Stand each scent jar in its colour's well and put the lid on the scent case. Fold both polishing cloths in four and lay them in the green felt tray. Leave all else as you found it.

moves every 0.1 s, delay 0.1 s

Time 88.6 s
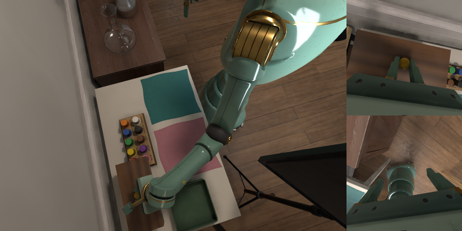C574 R526697453500600500549500587110e574617501 L468691229452587486473500596025e544669281

L495500532
L495500532
L494500532
L494499532e500510516
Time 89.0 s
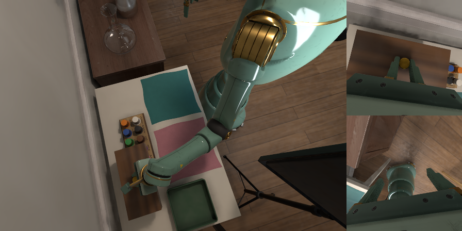C574 R526697453500600500549500587110e574617501 L465691243452587486473500596025e546674287

L495500532
L495500532
L494499532
L495499531
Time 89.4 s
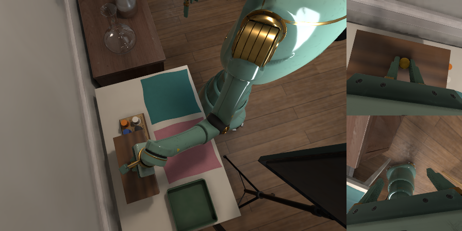C574 R526697453500600500549500587110e574617501 L463691257452587486473500596025e546677293

L495499531
L494500531
L494499531
L495499531
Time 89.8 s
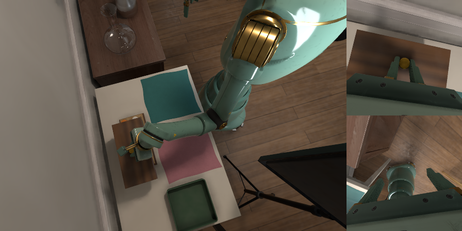C574 R526697453500600500549500587110e574617501 L460692270452587486473500596025e545680299

L496499528e496506517
L496500524e497505515
L497501517
L499503510
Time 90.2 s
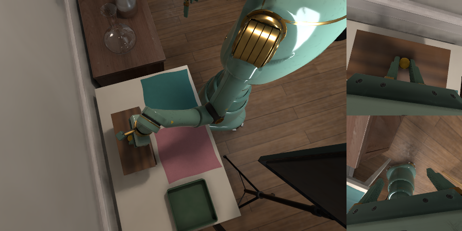C574 R526697453500600500549500587110e574617501 L458692281452587487473500596025e544682305

L500502505
hold
hold
hold
L501503499
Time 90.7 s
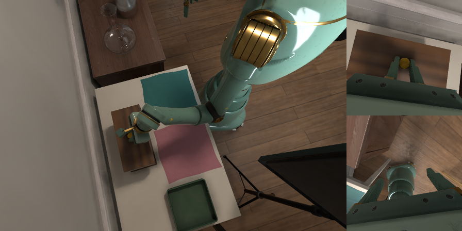C574 R526697453500600500549500587110e574617501 L458693282452587487473500596025e544682305

L502507499
L502511500
L501514500
L501516500
